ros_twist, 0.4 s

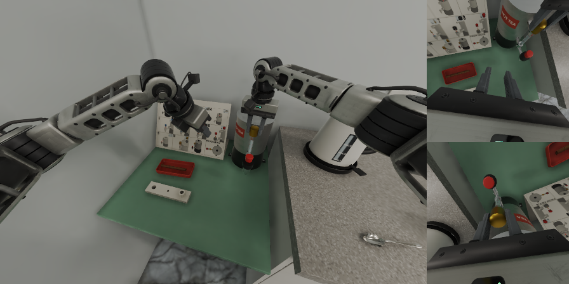R 575 -108 272, 0 0 -100, 34 94 0, 32. L 490 73 319, 43 -30 -85, -57 -82 0, 29. Base. Head 5 40. Camera 125 7 582, 76 7 -64, 9 -100 0

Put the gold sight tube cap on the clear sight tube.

right_twist: {linear: {x: 0.000, y: 0.000, z: -0.001}, angular: {x: 0.00, y: 0.00, z: -2.03}}
right_gripper: {position: 0.000}
left_twist: {linear: {x: 0.000, y: 0.000, z: 0.000}, angular: {x: 0.00, y: 0.00, z: 0.00}}
left_gripper: {position: 0.029}
cmd_vel: {linear: {x: 0.000, y: 0.000}, angular: {z: 0.000}}
head: {pan: 0.00, tilt: 0.00}
